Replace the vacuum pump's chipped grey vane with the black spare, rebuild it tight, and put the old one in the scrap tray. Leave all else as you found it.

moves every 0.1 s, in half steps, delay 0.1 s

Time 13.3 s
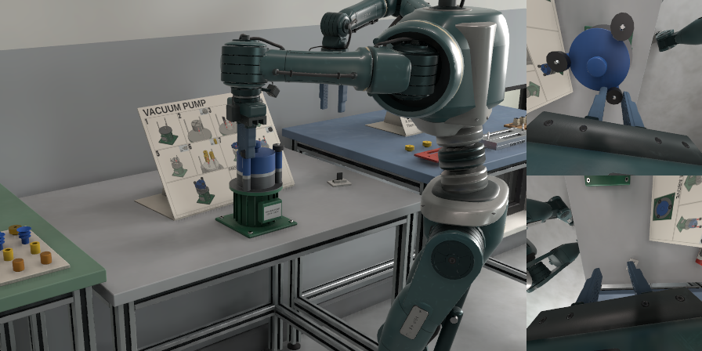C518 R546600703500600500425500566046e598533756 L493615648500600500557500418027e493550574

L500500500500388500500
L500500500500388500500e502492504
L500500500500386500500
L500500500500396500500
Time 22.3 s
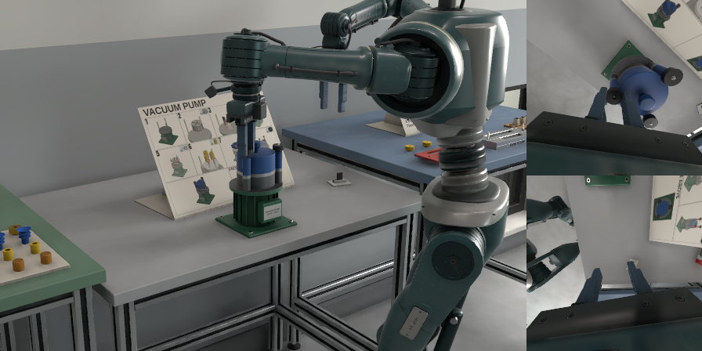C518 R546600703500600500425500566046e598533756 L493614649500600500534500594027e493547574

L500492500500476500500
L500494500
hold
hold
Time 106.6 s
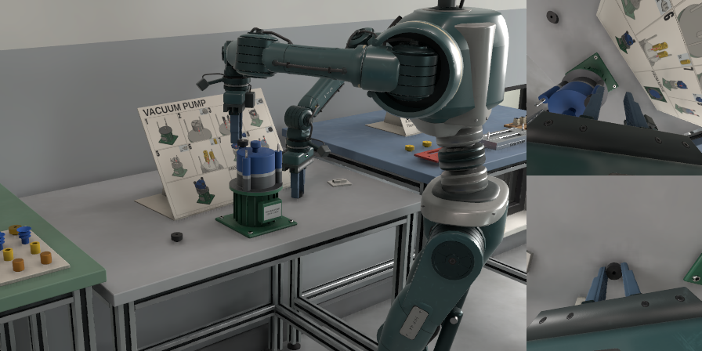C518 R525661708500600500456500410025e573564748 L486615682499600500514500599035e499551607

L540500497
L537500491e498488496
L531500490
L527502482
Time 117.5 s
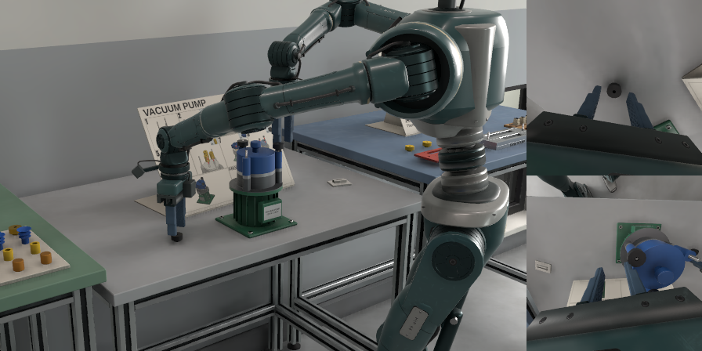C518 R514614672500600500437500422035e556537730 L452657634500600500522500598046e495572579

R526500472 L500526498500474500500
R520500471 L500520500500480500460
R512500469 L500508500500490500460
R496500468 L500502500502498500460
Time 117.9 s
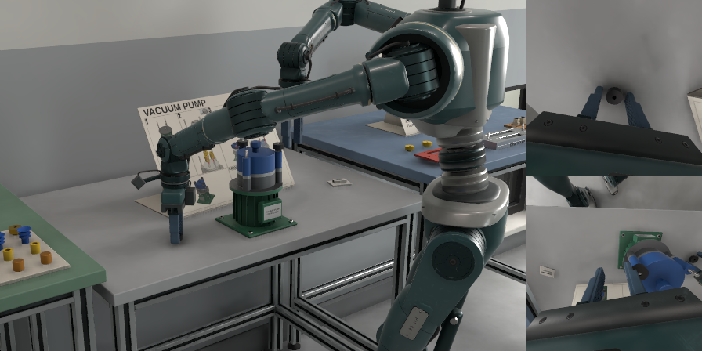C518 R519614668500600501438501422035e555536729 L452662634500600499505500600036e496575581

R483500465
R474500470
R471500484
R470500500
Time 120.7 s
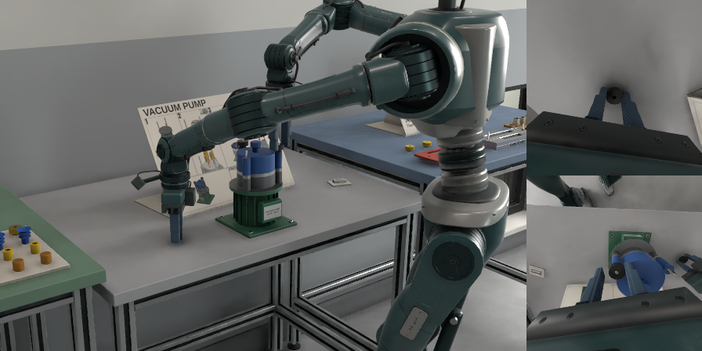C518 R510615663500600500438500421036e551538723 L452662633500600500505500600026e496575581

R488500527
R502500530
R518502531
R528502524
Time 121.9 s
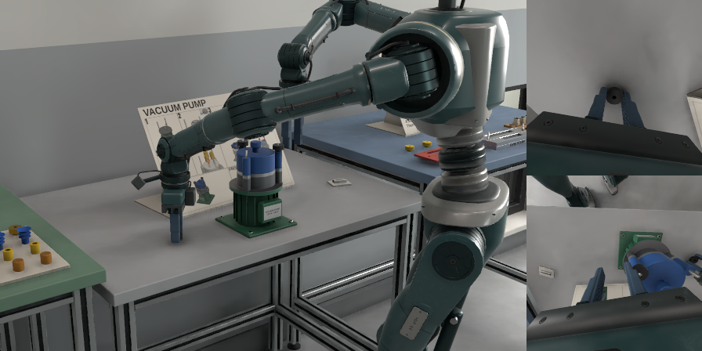C518 R520615667500600500438500422036e555536729 L452662634500600500505500600026e496575581

R485500461
R474500468
R469500484
R474500494
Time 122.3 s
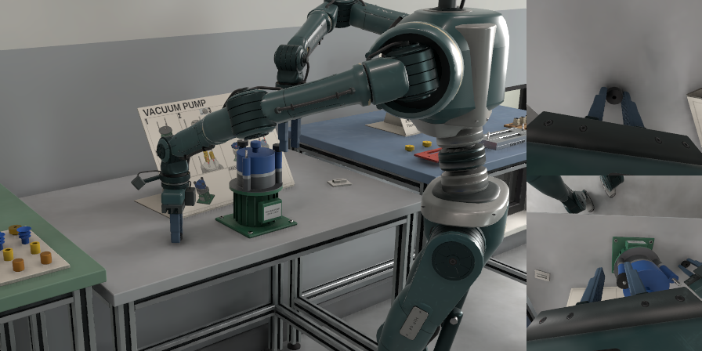C518 R516615660500600500438500422036e551537724 L452662634500600500505500600026e496575581

hold
hold
hold
hold
hold
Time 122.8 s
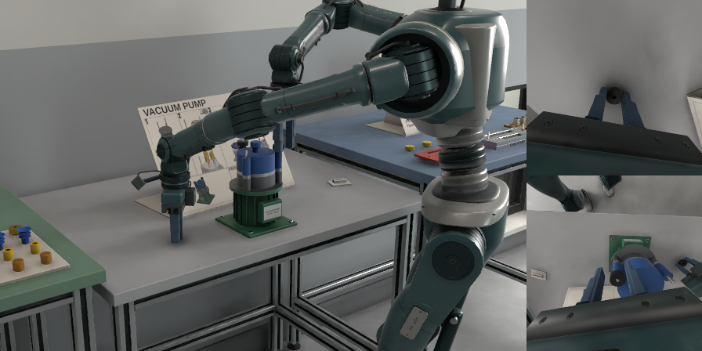C518 R514615660500600500438500421036e550538722 L452662634500600500505500600026e496575581

L500502500
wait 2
R485500509
R475502514500500500464
R481502511
hold
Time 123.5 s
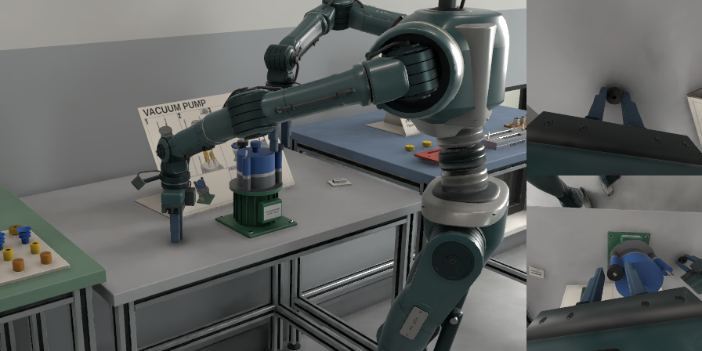C518 R511615662500600500438500422032e550538722 L452662634500600500505500600026e496575581

hold
R500500500500508500500
R500500500500546500500
R500500500500586500500
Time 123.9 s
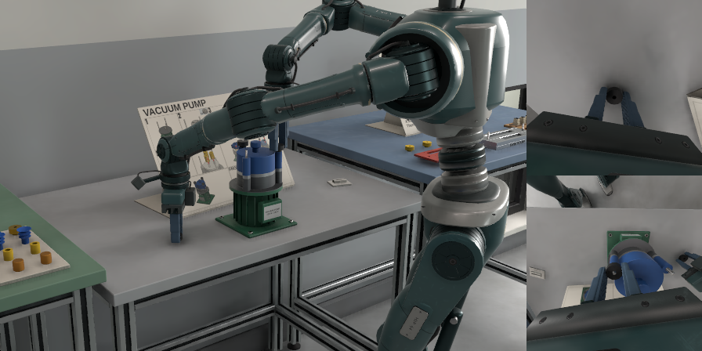C518 R510615662500600500433500425026e550538722 L452662634500600500505500600026e496575581

R500500500500608500500e501482492
R500500500500612500500
R500500500502612500500
R500500500502614500500
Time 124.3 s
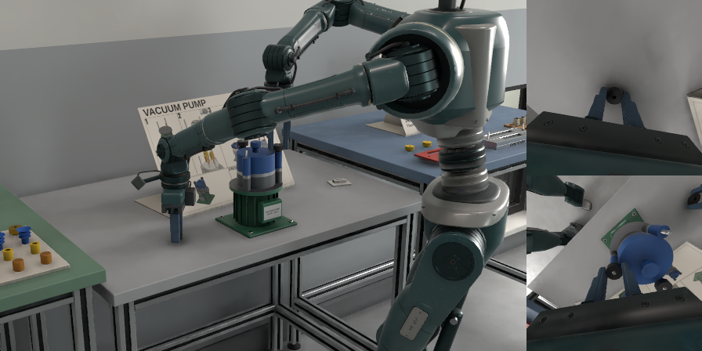C518 R510615662500600500400500494026e550536721 L452662634500600500505500600026e496575581

R500500500502614500500e501478490
R500500500500614502500
R500500500502612502500
R500500500502604500500
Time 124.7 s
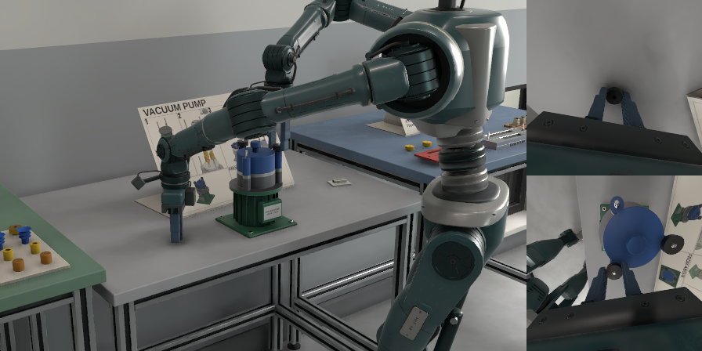C518 R510615662500600499428501570026e550532719 L452662634500600500505500600026e496575581

R500500500502566500500
R500500500500526500500
hold
hold
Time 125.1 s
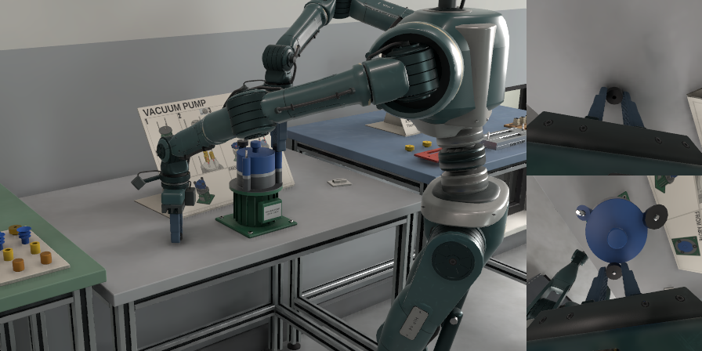C518 R510615662501600500461500592025e550530718 L452662634500600500505500600026e496575581

R500500500500546502500e503484492
R500500500500592502500
R500500500502612500500
R500500500502616500500
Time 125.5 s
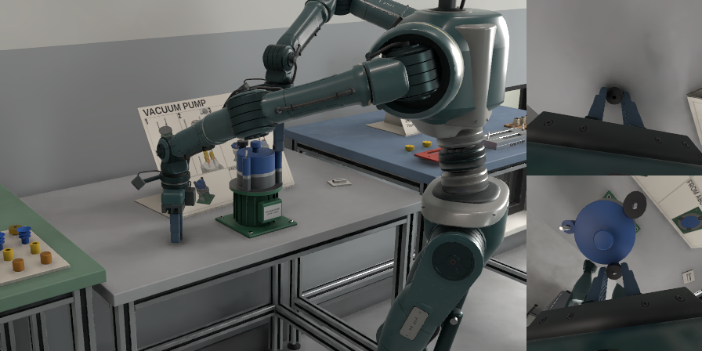C518 R510615662500600499502501600025e551527717 L452662634500600500505500600026e496575581

R500500500502616500500e502470478
R500500500502608500500
R500500502502574500500
hold
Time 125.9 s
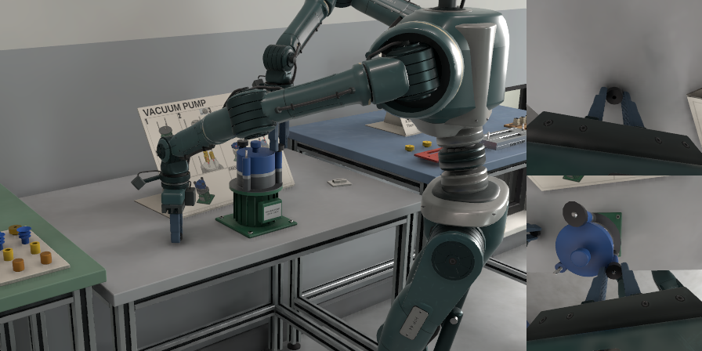C518 R510615662500600500570500571026e551522713 L452662634500600500505500600026e496575581

hold
R500500502
R500500502500512500500
R500500502500550500500
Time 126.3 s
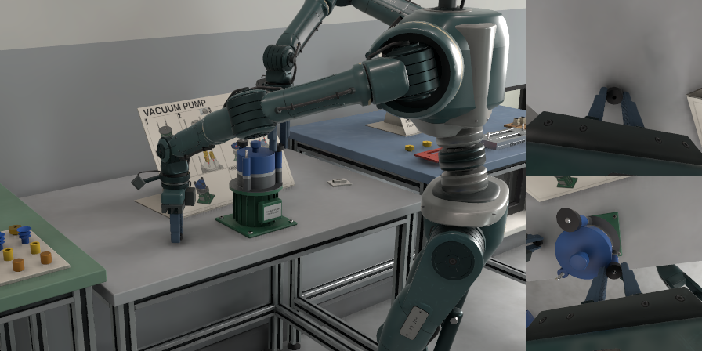C518 R510615662500600500574500567026e551521712 L452662634500600500505500600026e496575581

R500500502502592500500
R502500502502612500500
R502500502500610500518
R502500500500570498500
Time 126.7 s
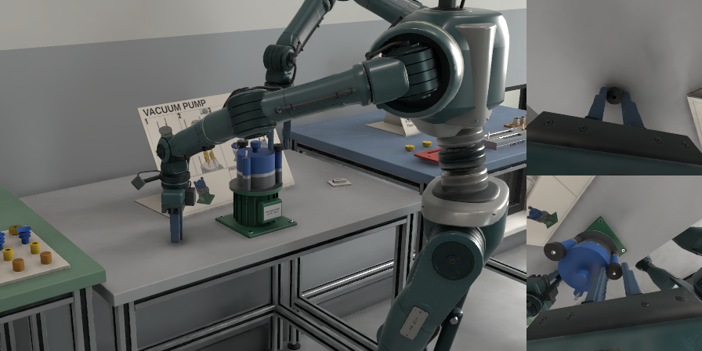C518 R510615662499600500600501510026e551518709 L452662634500600500505500600026e496575581

hold
hold
R498496500500500500500 L500498500
R500478500 L500480500500494500500
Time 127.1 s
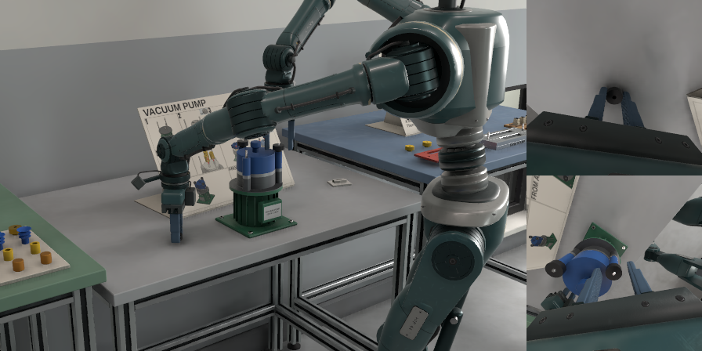C518 R510615662500600500599500488046e552516707 L452662634500600500505500600026e496575581

R502458502500498500500 L500454502500488500500
R513454513500486500500 L500424502500480500500
R524462526500474500500 L504408502500472500500
R535474539500468500500 L514404507500466500500
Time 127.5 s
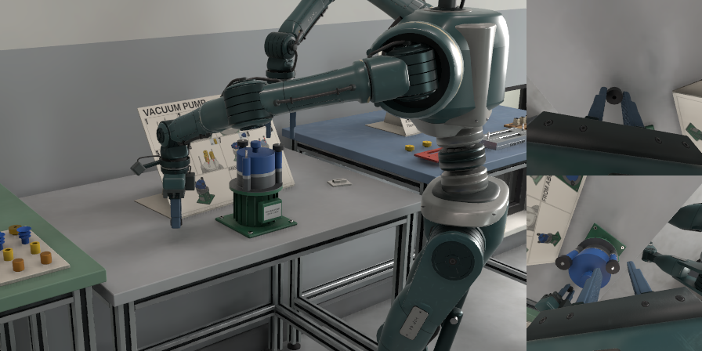C518 R512607664500600500600500495046e555512709 L452650634500600500493500600026e495570578

R545484549500466500500 L527408512500464500500
R548488552500464500500 L545416517500466500500
R548490554500464500500e549488550 L561424522500466498500
R548490554500466498500 L570430527500466498500
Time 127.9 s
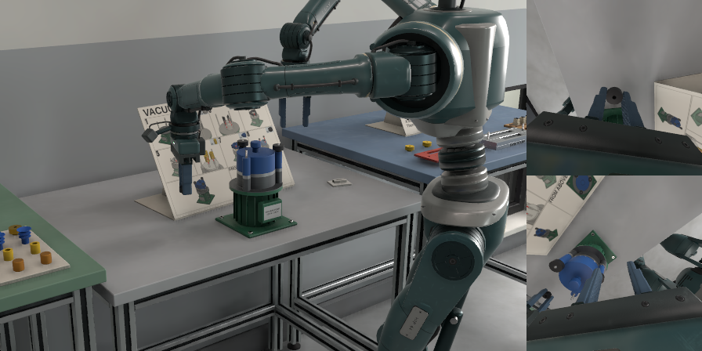C518 R521603674499600500598501521046e564509720 L460631636499600500468500595026e493559572

R548488554500466498540 L574432527500464500500
R548488552500466498540e554508558 L576432530500464500500e500458500
R548490552500466500540e557524566 L576434530500466498500e502458506
R548490552500466500540e563532569 L576434530500466498500
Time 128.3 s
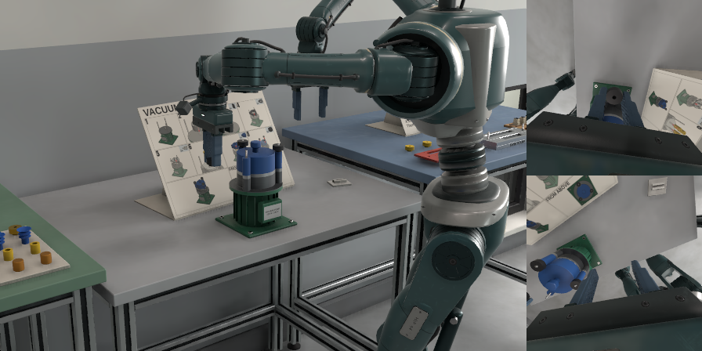C518 R532601686500600500589500545064e575509732 L475616642499600500445499583026e494551569

R548490554500466500540e567542567 L574436529500466498500
R548490554502466500532e570536557 L566454525500466498500
R546490552502468498500e568538551 L555480520500468498500
R537490541500474498500e557540540 L531510512500474500500
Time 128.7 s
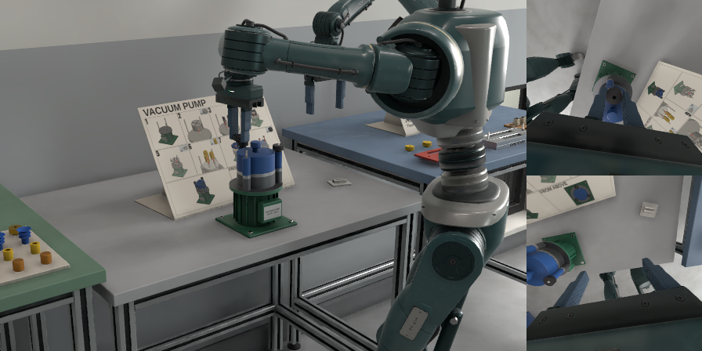C518 R542599697499600500575501566100e590516746 L490605648500600500426500567026e494543572

R526494530500482498500e544532529 L510530505500484500500
R513498515500490500500e523514512 L500526500500492500500
L498510500
hold
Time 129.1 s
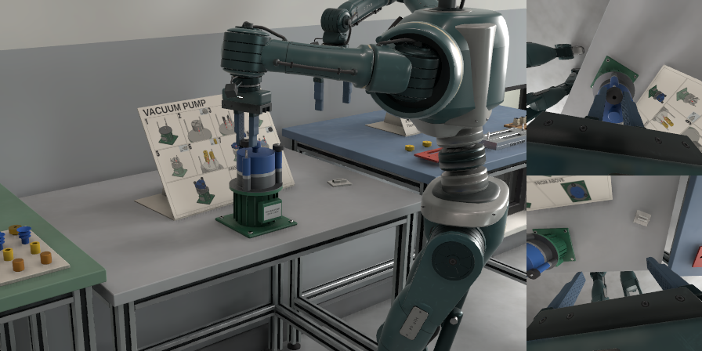C518 R547598703500600499567501575110e599523753 L493609649500600500419500559026e494544574

hold
hold
L500508500502492500500
L500518500502484500500
L500522498500488498500
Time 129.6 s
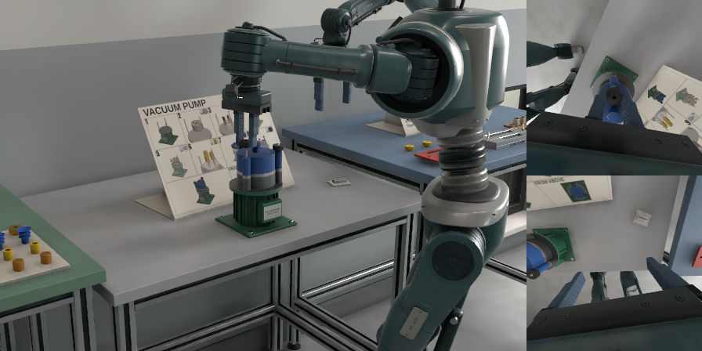C518 R547598703500600500567500575110e599522753 L493610649500600500418500557026e494545574

L500520500
L500520500
L500516500500508502500
L500510500500546502500
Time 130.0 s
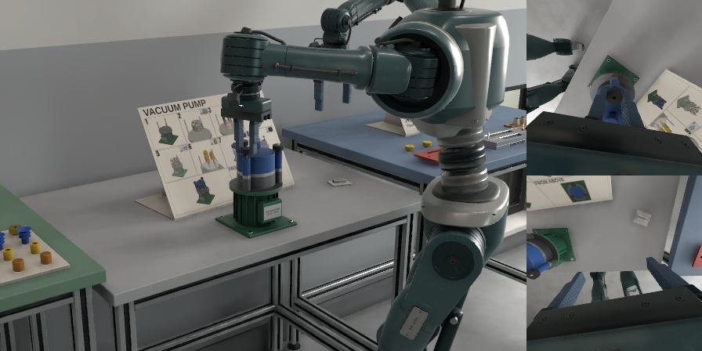C518 R547598703500600500567500574110e599522753 L493614649501600500415500552026e493547574

L498506500500586500500
L498506500500608500500
L498508500500614500500
L498508500500614500500
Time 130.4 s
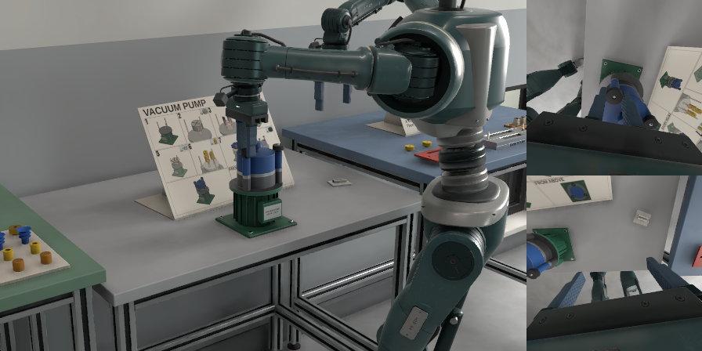C518 R547597703500600500567500574110e599522753 L493615649500600500452500588026e493548574

L498508502500606500500e500500500
L498508502500568500500
L498508502500526500500
hold
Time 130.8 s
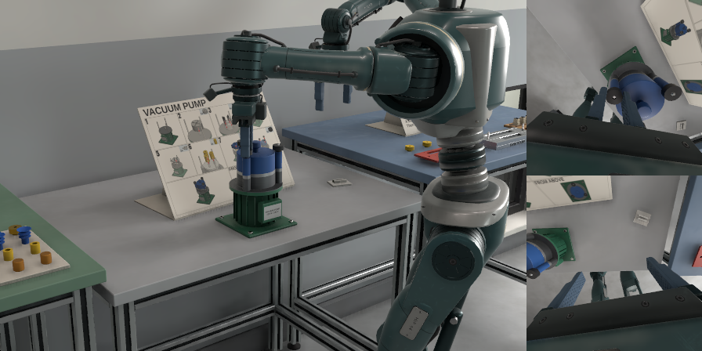C518 R547597702500600500567500574110e599522753 L493615648500600500519500598026e493548574

hold
R500500502 L498508502500500500510
hold
hold
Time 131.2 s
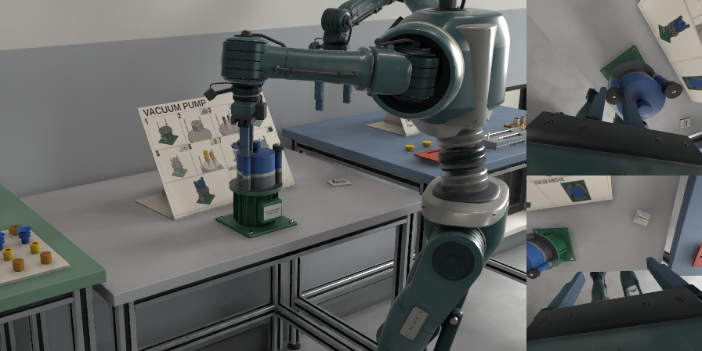C518 R547597703500600500567500574110e599522753 L493615649500600500521500598032e493548574

hold
L504496498
L513494491
L521494482
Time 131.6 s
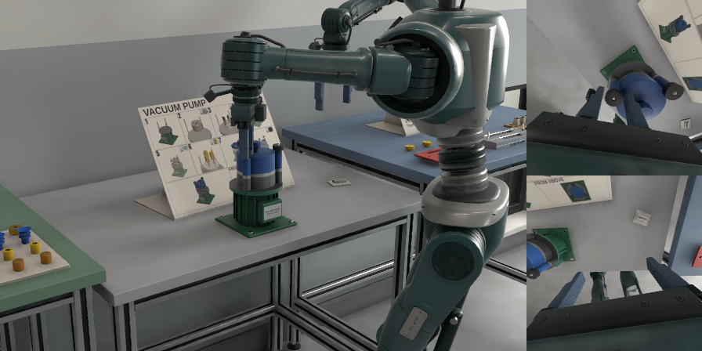C518 R547597703500600500567500574110e600523753 L493615649500600500522500598036e493548574

L522496478
L516498477
L504500470
L493500463
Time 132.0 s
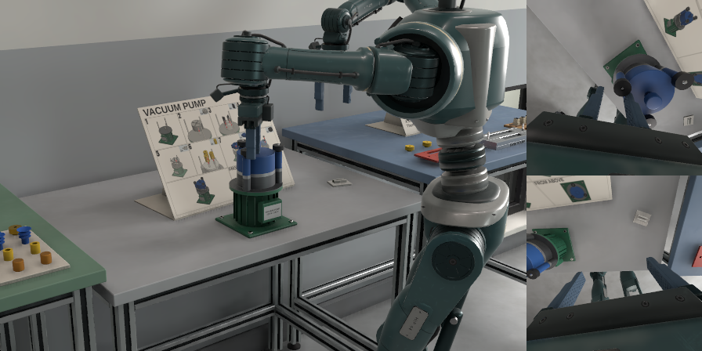C518 R547597703500600500567500574110e600523753 L497615645500600500522500598037e494548570

L482500469
L475500480
L468502494
L464502505
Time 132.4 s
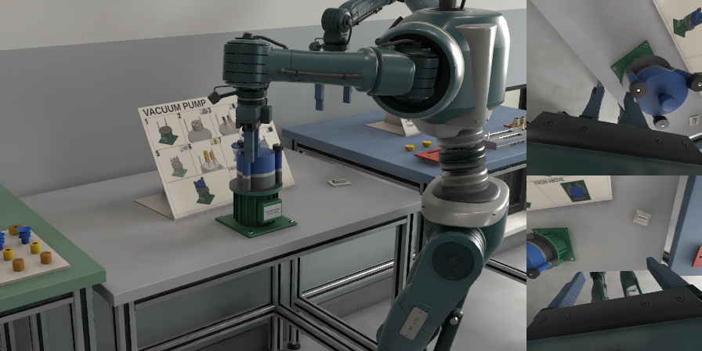C518 R547597703500600500567500574110e600523753 L496615638501600500522500598036e495548564

L463502513
L467502516
L474502520
L484500525
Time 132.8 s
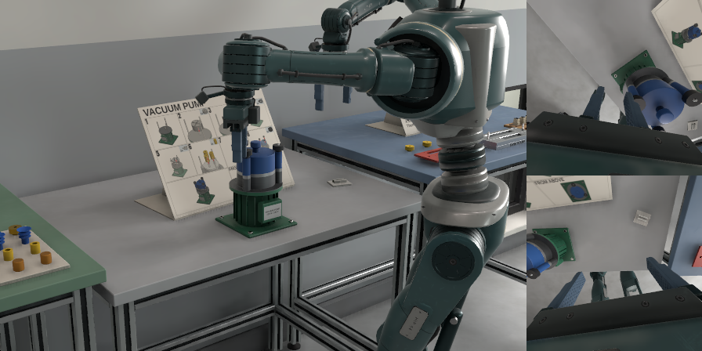C518 R547597703500600500567500574110e599523753 L489615639501600500522500598036e494549565

L495500536
L505500540
L516500533
L524500522
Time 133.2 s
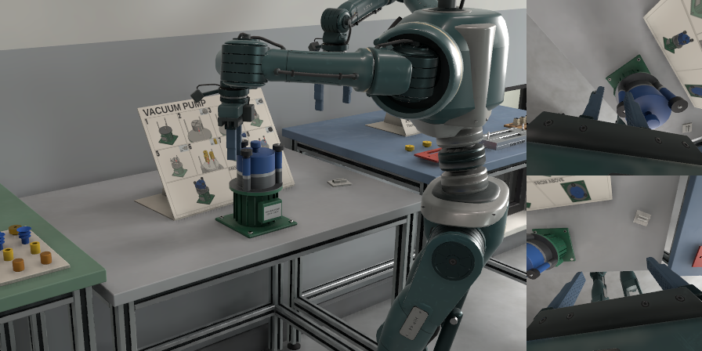C518 R547597703500600500567500574110e600523753 L486615645500600500521500598036e494549571

L531500508
L536500499
L537500493
L533500490
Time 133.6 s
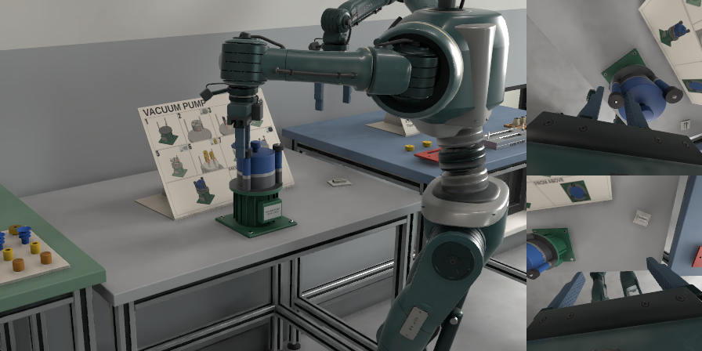C518 R547597703500600500567500574110e600522753 L492615647500600500521500598037e493549573

L525500484
L518500479
L504500470
L493502463e504492466
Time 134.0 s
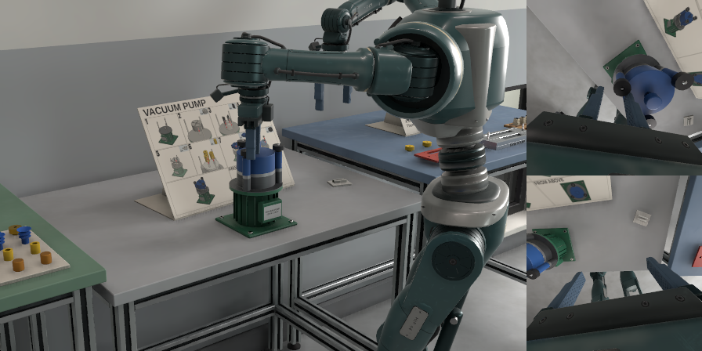C518 R547597703500600500567500574110e600523753 L497615645500600500522500598037e494549570

L482502469
L475500480
L466500494
L462500505
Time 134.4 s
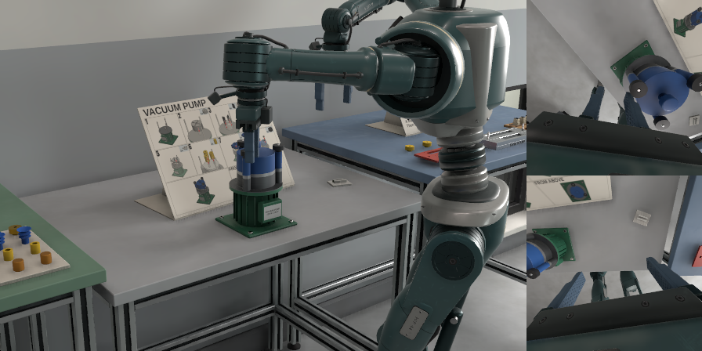C518 R547597703500600500567500574110e600522753 L496615638501600500522500597036e495548564

L463502513
L469500514
L474500520
L482500527
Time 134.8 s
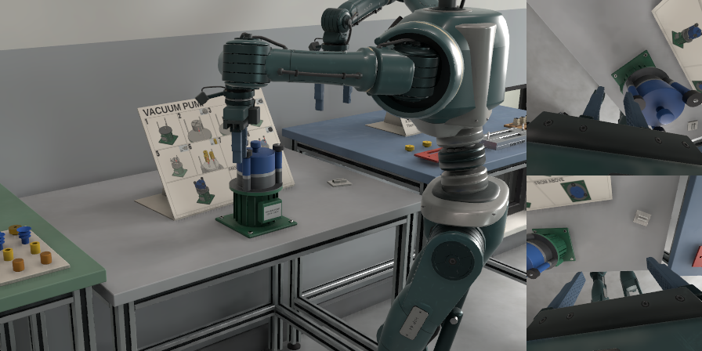C518 R547597703500600500567500574110e599522753 L489615639501600499522500598036e494548565

L495500536
L505500540
L516500533
L524500522
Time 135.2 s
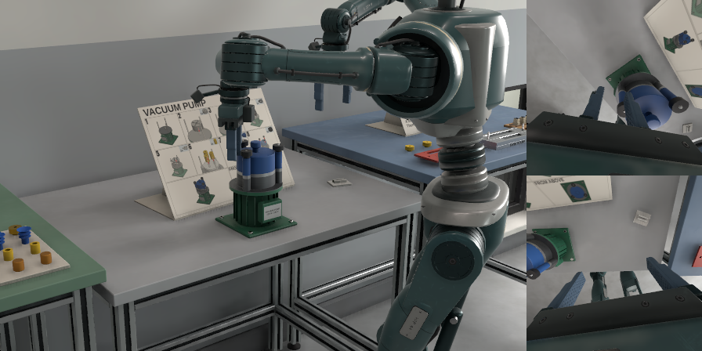C518 R547597703500600500567500574110e599522753 L486615645500600499521500598036e494549571

L531500508
L536500499
L537500493
L533500490
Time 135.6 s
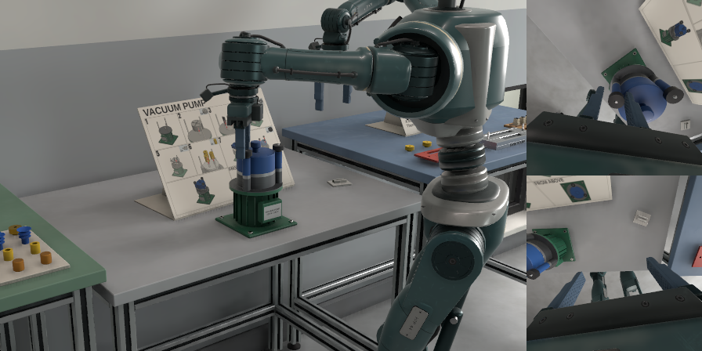C518 R547597703500600500567500574110e600522753 L492615647500600500521500598037e493549573

L525500484
L518500479
L504500470
L491500463
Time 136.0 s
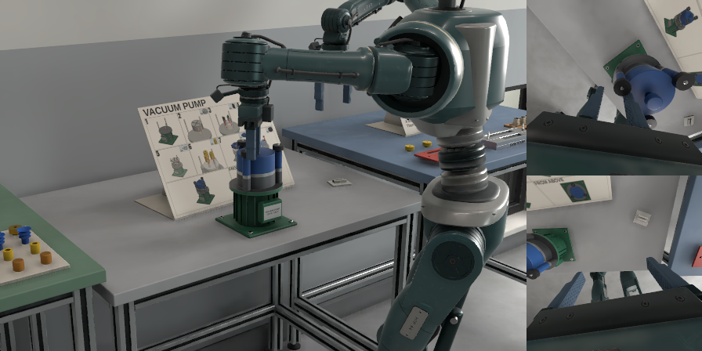C518 R547597703500600500567500574110e600522753 L497615645500600500522500598037e494548570

L480502468
L477502480
L468502494
L462502503
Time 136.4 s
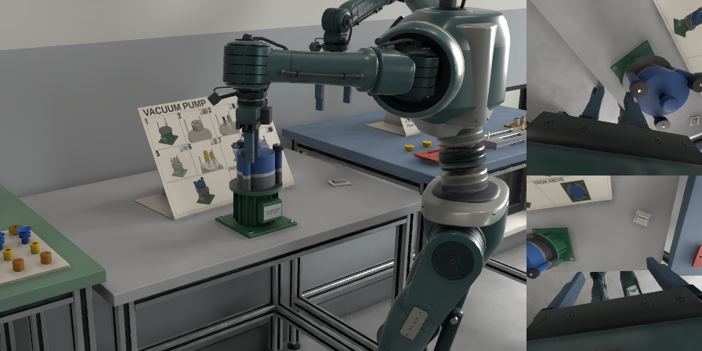C518 R547597703500600500567500574110e600522753 L496615638501600500522500598036e495549564

L461500511
L467500512
R500500500 L471500518
L478500526
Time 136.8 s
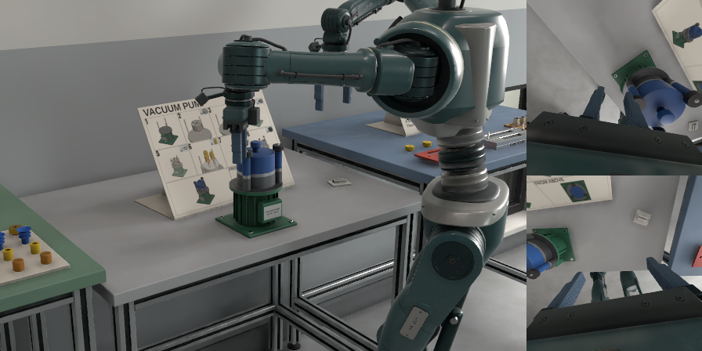C518 R547597703500600500567500574110e599522753 L488615639501600499522500598036e494549565

L489500537
L503500544e497492540
L515500535e498494532
L520498522e499498518
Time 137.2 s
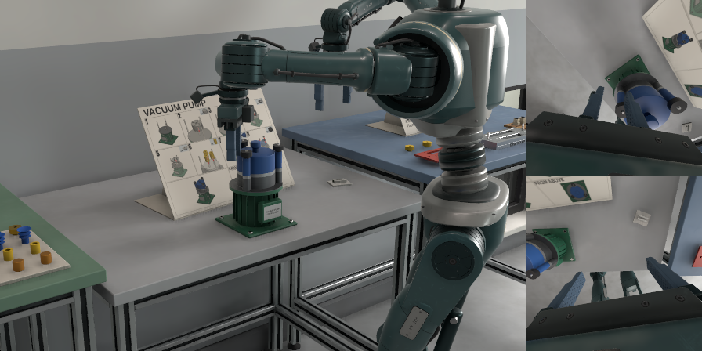C518 R547598703500600500567500574110e599523753 L486615646501600500522500598036e493549572

L517500511e499500508
Le500502500
hold
hold
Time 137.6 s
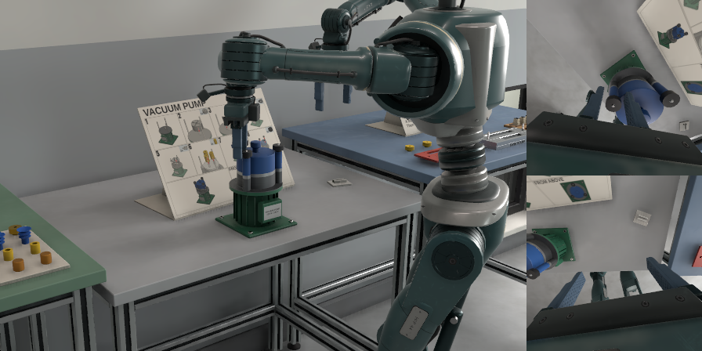C518 R547598703500600500567500574110e599522753 L489615649500600500521500598036e493549574

L514500499
L526500498500500500463
L522500498
hold
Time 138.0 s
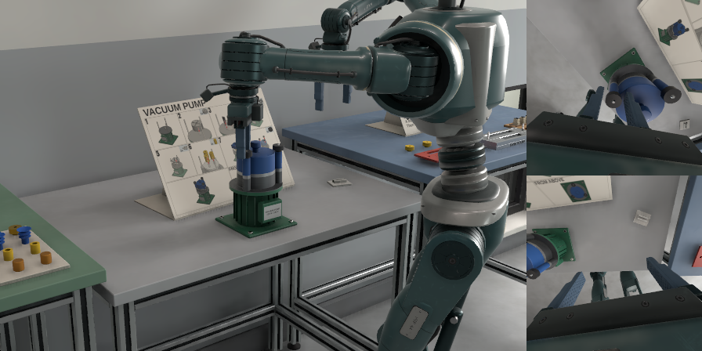C518 R547597703500600500567500574110e599522753 L492615649500600500522500598033e493549574

hold
L502500500500508500500
L502500500500546500500
L502500500500588500500
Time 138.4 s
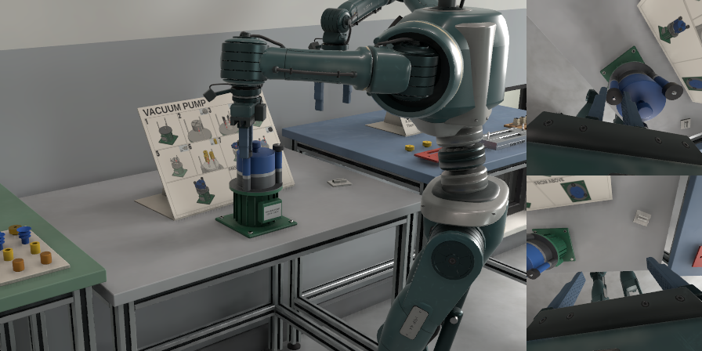C518 R547597703500600500567500574110e599522753 L493615649500600500523500597026e493549574

L502500500498610500500
L502500498498614500500
L502500498498614500500e500500500
L502500498498614500500
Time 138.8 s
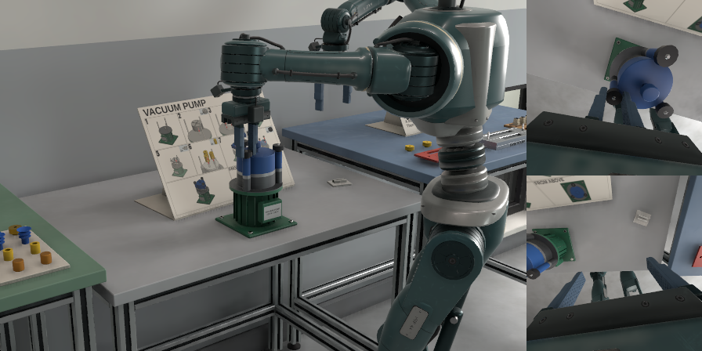C518 R547597703500600500567500574110e599522753 L493615649500600501582500558026e493550574

L500500498498616500500
L500500500500616500500
L500500502500616500500
L500500500500608500500e500498500
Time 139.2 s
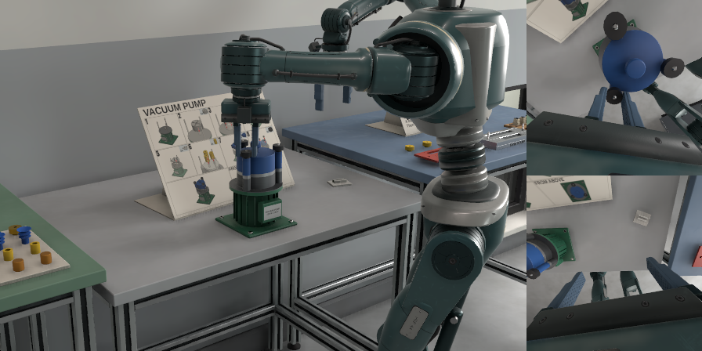C518 R547597703500600500567500574110e599522753 L493615648500600500598500479026e493550573

L500500500500568500500
L500500500500530500500
hold
hold
